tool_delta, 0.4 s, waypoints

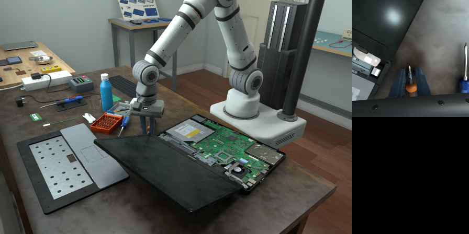R -90 530 835, 0 100 0, -99 0 16, 18. Base. Camera 546, 1 49 87, 100 -2 0

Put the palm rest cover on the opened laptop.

R499505482 B500500500
